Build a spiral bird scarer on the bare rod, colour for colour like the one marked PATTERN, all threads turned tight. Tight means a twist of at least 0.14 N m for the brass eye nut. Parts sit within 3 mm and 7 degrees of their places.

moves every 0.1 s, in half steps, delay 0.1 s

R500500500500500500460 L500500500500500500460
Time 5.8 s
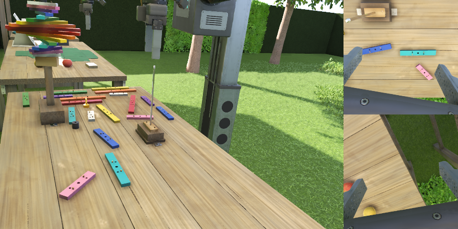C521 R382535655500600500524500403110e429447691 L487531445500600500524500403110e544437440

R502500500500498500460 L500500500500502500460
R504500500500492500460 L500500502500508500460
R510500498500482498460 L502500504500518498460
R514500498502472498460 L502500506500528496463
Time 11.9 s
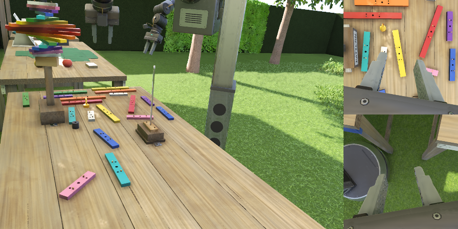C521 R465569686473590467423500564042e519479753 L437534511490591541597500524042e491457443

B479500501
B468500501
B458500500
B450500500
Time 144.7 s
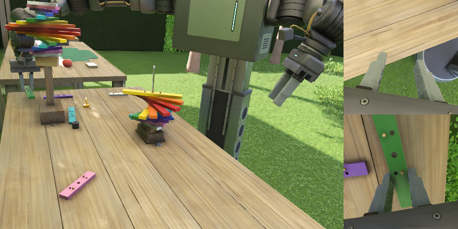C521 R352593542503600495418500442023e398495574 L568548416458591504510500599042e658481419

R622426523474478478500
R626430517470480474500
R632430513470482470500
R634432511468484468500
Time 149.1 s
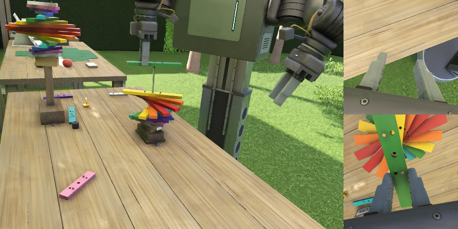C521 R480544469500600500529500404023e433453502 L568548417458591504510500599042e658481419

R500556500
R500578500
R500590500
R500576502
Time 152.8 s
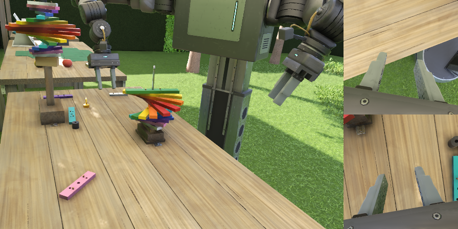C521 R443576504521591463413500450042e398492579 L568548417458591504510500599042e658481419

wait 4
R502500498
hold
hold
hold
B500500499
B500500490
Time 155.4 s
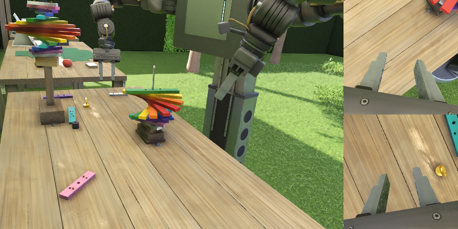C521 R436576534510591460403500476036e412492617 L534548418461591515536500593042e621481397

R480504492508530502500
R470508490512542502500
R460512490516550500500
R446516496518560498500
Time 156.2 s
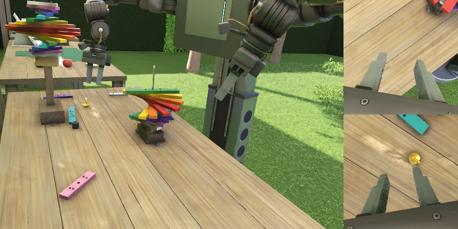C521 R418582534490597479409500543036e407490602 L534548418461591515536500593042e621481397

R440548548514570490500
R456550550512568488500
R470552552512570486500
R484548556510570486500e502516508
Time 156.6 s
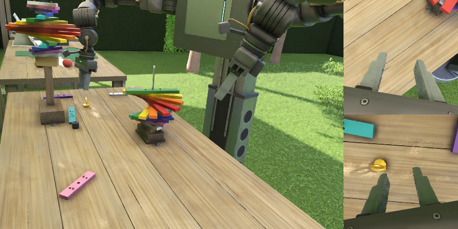C521 R408591542491599492435501576036e407493602 L534548418461591515536500593042e621481397

R496544558508568484500
R510532558506566482500
R522518552504568480500
R534492528502568478500
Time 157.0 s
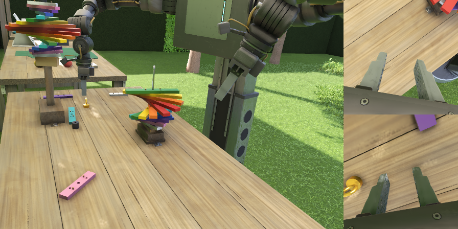C521 R406599554501600500478500598036e408497605 L534548418461591515536500593042e621481397

R542470498500568476500
R540462462496566476500
R532466438494566476500
R518474416490568476500
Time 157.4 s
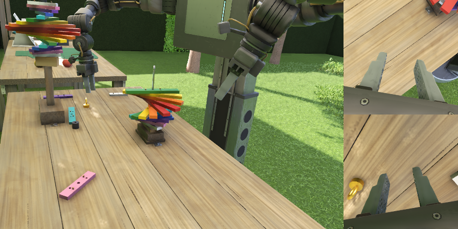C521 R414595553517598494530500595036e409497610 L534548418461591515536500593042e621481397

R505482400488568478500e492508472
R493488392484566480500e492510470
R481492388482566482500
R475498394482562484500
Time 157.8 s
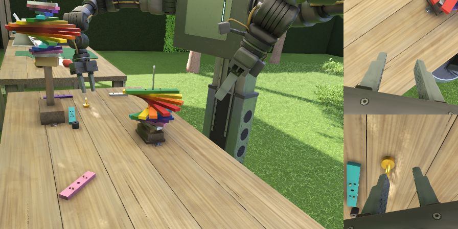C521 R414591533525594475570500571036e408500604 L534548418461591515536500593042e621481397

R468504406482556488500
R468508422484544492500
R472512438488532494500
R480510456492520498500
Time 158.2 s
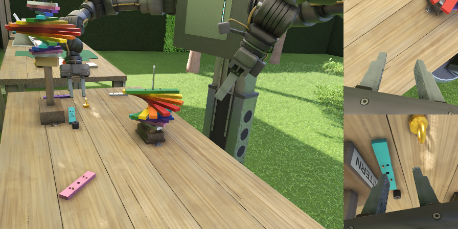C521 R409592515520588457591500542036e407505599 L534548418461591515536500593042e621481397

R486506470496512500500
R494504486498506500500
hold
hold
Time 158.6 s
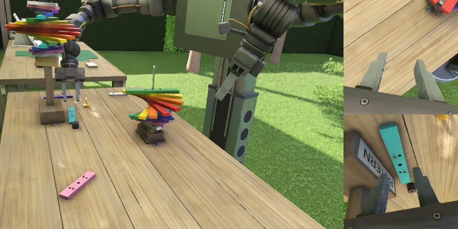C521 R406594509518587453594500535036e407507597 L534548418461591515536500593042e621481397

hold
hold
hold
R498518500
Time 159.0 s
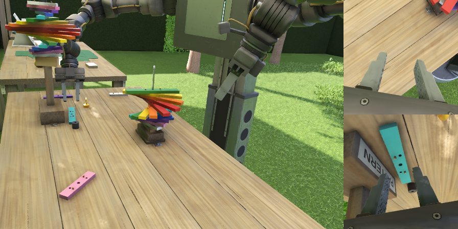C521 R406593510518587453594500535036e407507597 L534548418461591515536500593042e621481397

R498536502
R498544502
R498542502
R500534500e502512492
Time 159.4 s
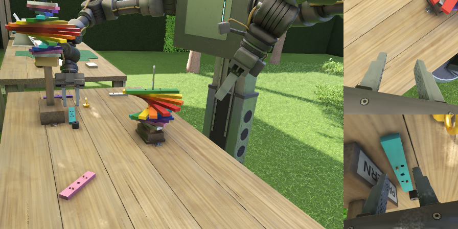C521 R406601510518587453594500535036e408511595 L534548418461591515536500593042e621481397

R502524500
R500512500
R500506500
hold
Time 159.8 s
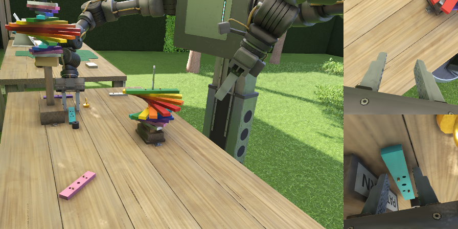C521 R406604510518587453594500535036e408512594 L534548418461591515536500593042e621481397

R500502500
R500500500500500500464
R500500500
hold
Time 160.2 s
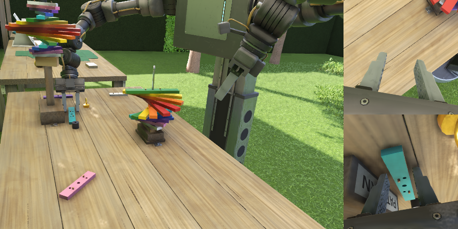C521 R406605510518587453594500535036e408513594 L534548418461591515536500593042e621481397

hold
hold
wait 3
R500490502
R502476502
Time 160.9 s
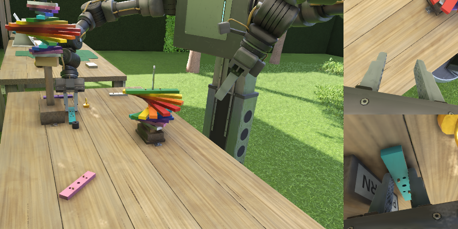C521 R406604510518587453594500535023e408512594 L534548418461591515536500593042e621481397

R508452506
R518434516
R544420534
R568418552500498500500
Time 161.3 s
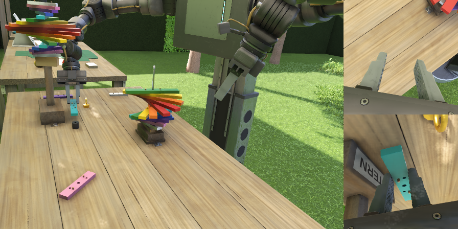C521 R408594512517587453594500535023e408508598 L534548418461591515536500593042e621481397

R588422562500494500500e516460578
R598426563500492500500e518460572
R602424559500488498500e518462560
R604418547500482498500
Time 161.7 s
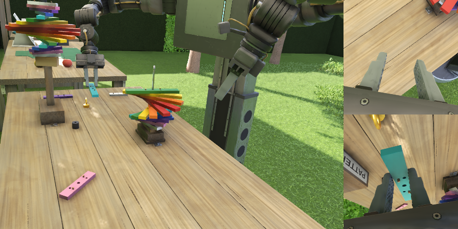C521 R426579524518587454593501538023e410500613 L534548418461591515536500593042e621481397

R590408512500474498500
R578402476500466498500
R574410440502464498500
R578424416502464500500e463450374
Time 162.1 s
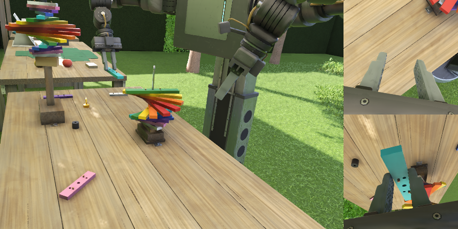C521 R445558523528587458582501557023e409491610 L534548418461591515536500593042e621481397

R590438410502462500500e471452352
R600444417500460498500e487454350
R610450427500454498500
R610456431498448500500
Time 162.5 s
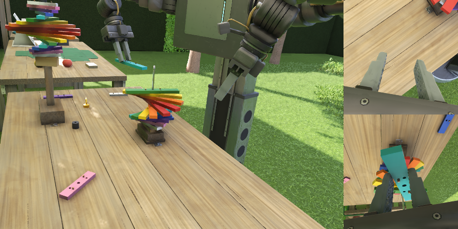C521 R464547506538587469564500577023e405481580 L534549418461591515536500593042e621481397

R598460425498440500500
R576466414500434498500
R553472404500428498500e551464352
R535478400500428500500e565458356
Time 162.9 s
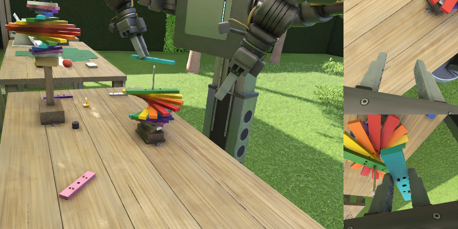C521 R480540489549587489523500597023e412475549 L534548418461591515536500593042e621481397

R523484400498430500500e581452362
R517488404498430500500
R514492408498432500500
R516496416500434502500
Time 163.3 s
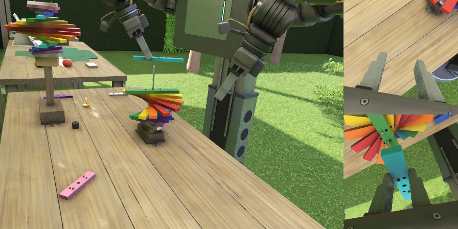C521 R484537472550586511480500598023e425467528 L534548418461591515536500593042e621481397

R520500432498442502500
R522502448498454502500
R516502470498468500500
R510502484498480500500
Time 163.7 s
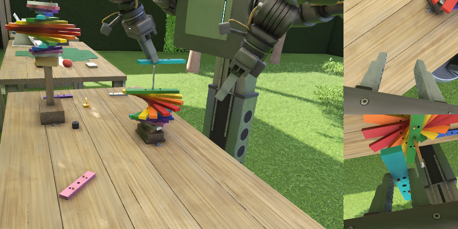C521 R489537458541587529443500582023e457459504 L534548418460591515536500593042e621481397

R502502494498490500500
hold
hold
hold
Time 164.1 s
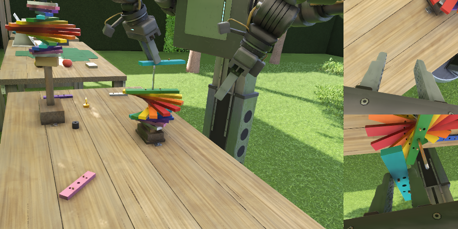C521 R489538458540587530440500580023e460458502 L534548418461591515536500593042e621481397

R502498502
hold
hold
hold
hold
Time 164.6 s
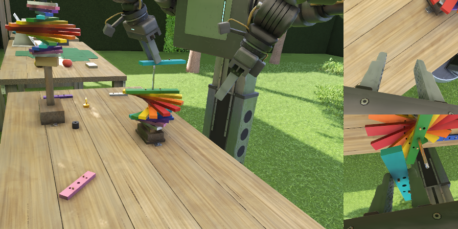C521 R489537458540587530440500580023e460458503 L534548418461591515536500593042e621481397

R498502502
hold
hold
hold
R488500516
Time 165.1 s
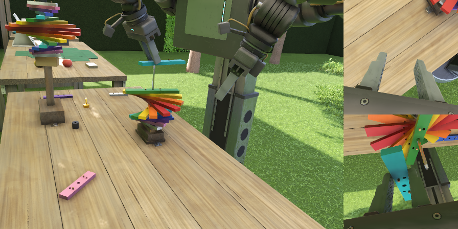C521 R489538458540587530440500580023e459458503 L534548418461591515536500593042e621481397

R478502530
R468504540
R468506540502500500500
R476510530
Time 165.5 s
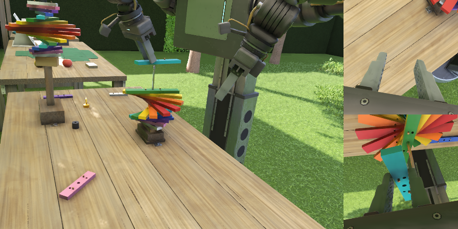C521 R484538465540587530440500580023e451458508 L534548418461591515536500593042e621481397

R488514516
R496518506
R500524502
R500538502
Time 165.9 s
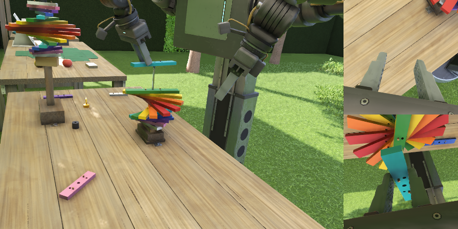C521 R482542467540587530440500580023e448460509 L534548418461591515536500593042e621481397

R500554502
R500568502
R500574500
R500562500
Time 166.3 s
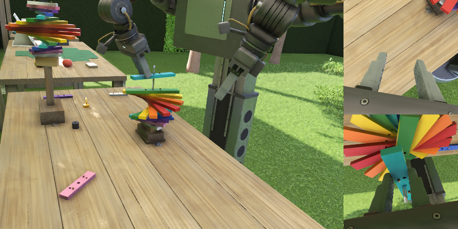C521 R482555467540586531440500580023e447469506 L534548418461591515536500593042e621481397

R500544500
R500522500
R500510502498500500519
R500504500
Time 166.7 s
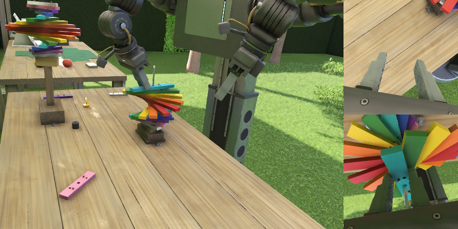C521 R482561467540587530440500580023e446473505 L534548418461591515536500593042e621481397

hold
R500500500
hold
hold
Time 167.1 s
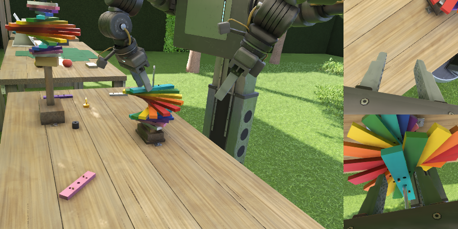C521 R482561467540587530440500580042e446473506 L534548418461591515536500593042e621481397

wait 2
R498490500 L492498506500504498500
R498480504 L484494514500510498500
R486474518500502502500 L472480526498520496500
R474478538498502504500 L462466538496526494500
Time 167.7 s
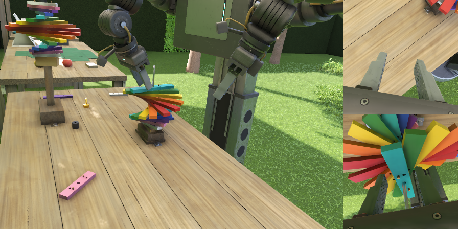C521 R482559467540587530440500580042e445471507 L532548420462591517540500592042e616479396

R468490572494504508500e432476566 L448448556496534494500
R463506602490506514500e412480590 L438438572496538492500
R459520620488508518500 L430434586494538492500
R453528624486510520500 L425440596494534494500e366422511
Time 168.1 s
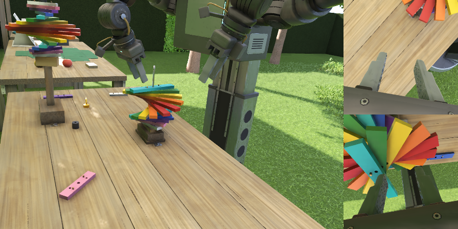C521 R476558482534591524443499582042e429467523 L522537431471593522560500580042e595467394

R443536622486510522500 L425456606496530496500e360432523
R435538616486510522500 L429472612496526496500e360444531
R425540612488508522500 L433490620498524496500e354460539
R419540608488508520500 L439506624498522498500e356472549
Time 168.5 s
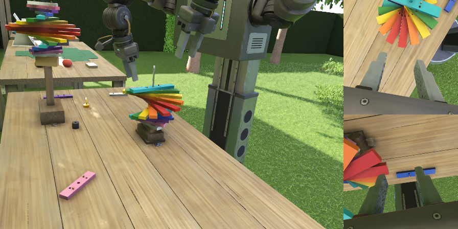C521 R464565506521597513449500586042e416468544 L507529452479595523575500566042e566455400

R413540600490508518500 L451526626498518498500e358488555
R409540596492506516500 L461540626498516498500e362502561
R404540589494504512500 L473556622498516500500e366516569
R400542585496504510500e473552634 L483568618498514500500
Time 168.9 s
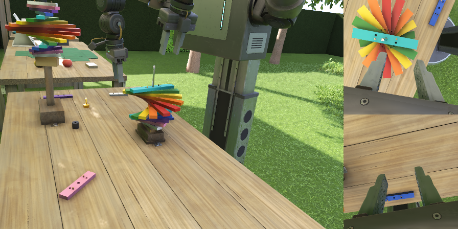C521 R446573526510599505453500588042e408473568 L497535478484596524583500556042e538454413

R392542579498502510500 L497580610498514500500
R388542573498500508500e493554624 L507588602498512498500
R382542565e501548610 L520600592500510500500
R382540553e506538580 L528604582500508500500
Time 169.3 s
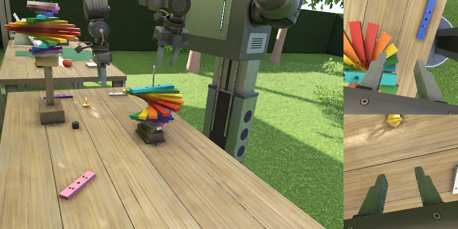C521 R424582542505600502454500589042e406484593 L497552500488596523588500548042e515465429

R376536541500500502500e506524548 L532612574500506500500
R372534531498500504500e504516522 L528616566498506500500
R372532521498500504500 L518614560
R378528515498500506500 L506606554
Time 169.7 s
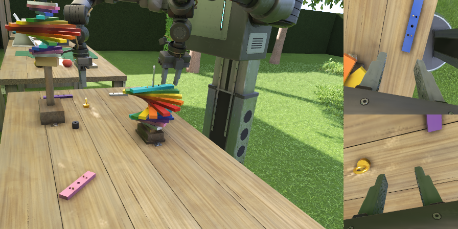C521 R399589551504600502454500589042e407488600 L503575514489597523590500544042e501486445

R396522509498500506500e496524486 L498590546
R422516512498500506500e498524494 L494568538e490580528
R452510512 L494544528500502500500e498564516
R478504516498502504500 L496526518e504550510
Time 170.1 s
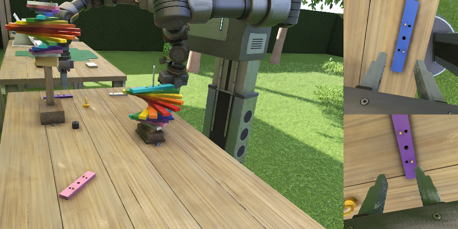C521 R380594554501600501454500589042e406492598 L502592524489597523590500544042e498503452

L498514508
R500500504 L500504502
hold
hold
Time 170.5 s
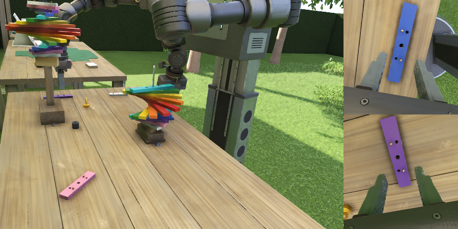C521 R379594556500600500455500589042e406492600 L502594525489597523590500543042e499507452

hold
hold
R502498498
hold
hold
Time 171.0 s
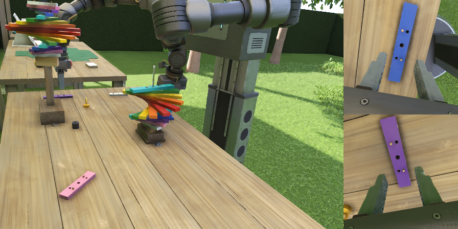C521 R379594556500600500455500589042e406492600 L502594525489597523590500543042e499506452

hold
L504516490
L508534484
L508544484
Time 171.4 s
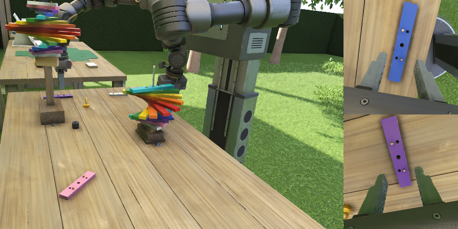C521 R379594556500600500455500589042e406492600 L502596524489597523590500543042e500509450

L506542492
L502534498
L500526500
L500514502
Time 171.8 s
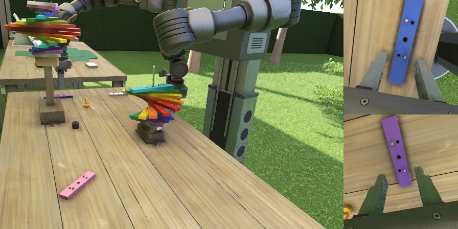C521 R379594556500600500455500589042e406492600 L503604523489597523590500543042e502516449

L500506500
L502502500
hold
L502500500502500500460
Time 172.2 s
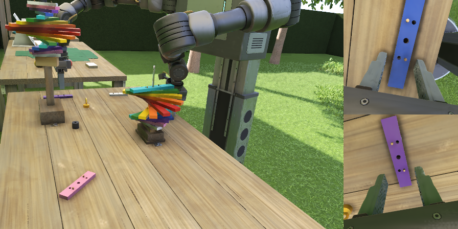C521 R379594556500600500455500589042e406492600 L503605523489597523590500543042e502517449

L500500500500500500460
L500500500500500500460
L500500500500500500473
hold
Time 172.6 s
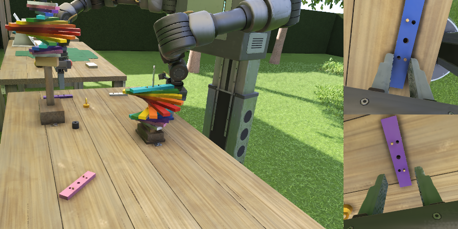C521 R379594556500600500455500589042e406492600 L503605523489597523590500543023e502517449

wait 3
L500492500
L500480500500498500500
L500466500500492500500
L500452498500482500500
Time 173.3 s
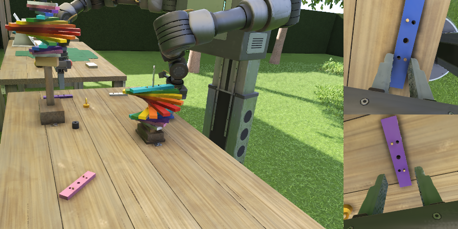C521 R379594556500600500455500589042e406492600 L503602523489597523589500545023e502514449

L498440496500466500500
L494428492500452500500
L492420486500440500500
L490412480500432500500e478394534
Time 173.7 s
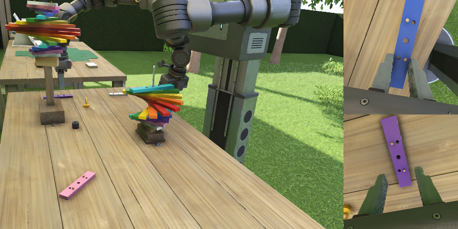C521 R379594556500600500455500589042e406492599 L502588521482597519572500569023e498501452

L488410472500428500500
L486410468500428500500
L484412464500428500500e508364530
L480414460498428500500e518360526
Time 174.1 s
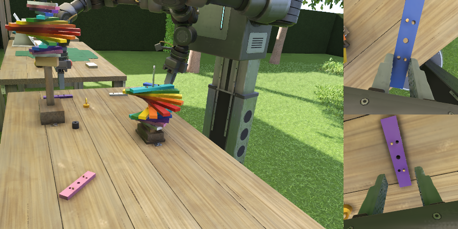C521 R379594556500600500455500589042e406492599 L499570515475596509530499595023e497477458

L480416454498428498500e528380508
L482418450500428498500e536402488
L482422444502426500500
L484426438500428500500e548410480
